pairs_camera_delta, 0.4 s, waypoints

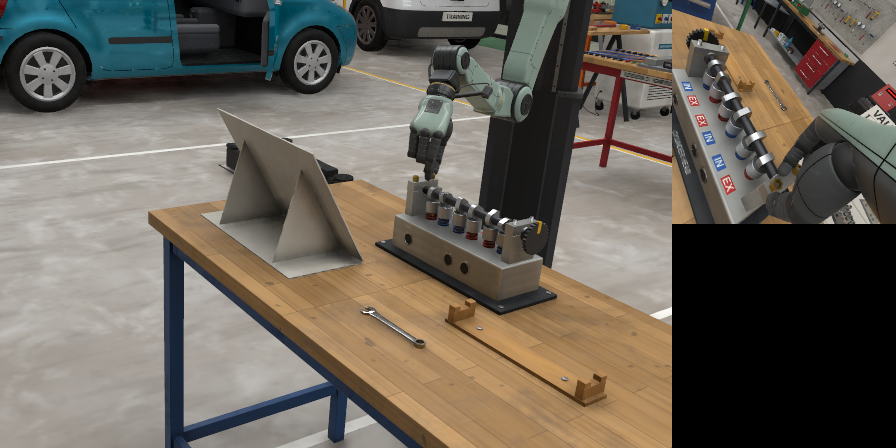R 217 -123 1813, -7 93 35, -40 30 -87, 12, tips 19 34 149, 20 78 150, 8 52 89, -13 48 80. Base. Camera 1549, 7 -93 -35

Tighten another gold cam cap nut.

position x=+1 y=+1 z=-1 rotation rx=+2.4 ry=-33.1 rz=-13.0 grip=+1 thumb thumb_x=+0 thumb_y=+0 thumb_z=+0 index index_x=+0 index_y=-1 index_z=+0 middle middle_x=+0 middle_y=+0 middle_z=+0 ring ring_x=+0 ring_y=+0 ring_z=+0 | base forward=+0 left=+0 turn_left=+0.0
